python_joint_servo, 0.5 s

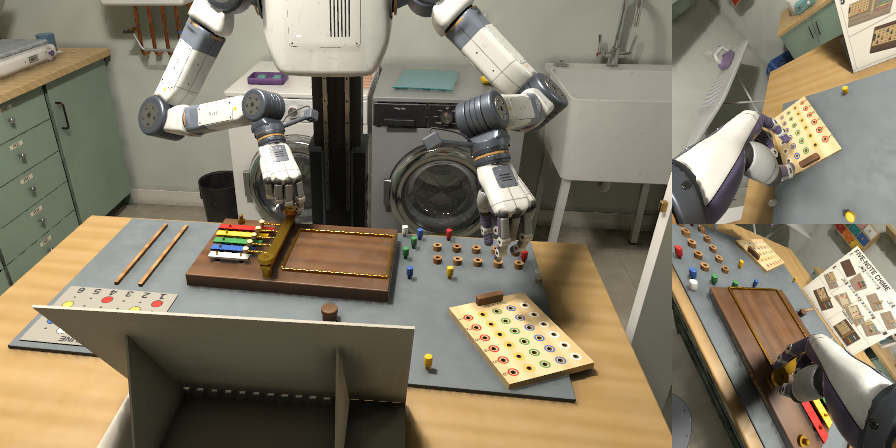R joints 10 34 -56 132 5 -77 38, 346 -54 935, 1 0 -100, 88 48 0, 4, tips 2 34 125, 27 62 126, 6 45 69, -10 42 61, -22 41 56. L joints 24 46 -28 106 22 -81 54, 561 342 988, 0 0 -100, -91 -41 1, 12, tips 11 -26 124, 21 -72 125, 6 -34 78, -12 -67 121, -18 -33 68. Torso joints 840. Base. Camera 1418 181 1490, -87 -11 -48, -12 99 -2
right.servo_j([0.171, 0.591, -0.976, 2.311, 0.084, -1.348, 0.662])
right.gripper.move(0.004)
right.move_thumb(0.002, 0.034, 0.125)
right.move_index(0.027, 0.062, 0.126)
right.move_middle(0.006, 0.045, 0.069)
right.move_ring(-0.010, 0.042, 0.061)
right.move_little(-0.022, 0.041, 0.056)
left.servo_j([0.410, 0.803, -0.483, 1.848, 0.387, -1.415, 0.949])
left.gripper.move(0.012)
left.move_thumb(0.011, -0.026, 0.124)
left.move_index(0.021, -0.072, 0.125)
left.move_middle(0.006, -0.034, 0.078)
left.move_ring(-0.012, -0.067, 0.121)
left.move_little(-0.018, -0.033, 0.068)
torso.move(0.840)
base.move(0.000, 0.000, 0.000)

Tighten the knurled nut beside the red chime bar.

right.servo_j([0.170, 0.591, -0.976, 2.311, 0.082, -1.349, 0.663])
right.gripper.move(0.000)
right.move_thumb(0.017, 0.040, 0.121)
right.move_index(0.017, 0.056, 0.123)
right.move_middle(0.006, 0.045, 0.070)
right.move_little(-0.021, 0.041, 0.055)
left.servo_j([0.410, 0.804, -0.483, 1.850, 0.387, -1.416, 0.950])
left.move_ring(-0.012, -0.066, 0.121)
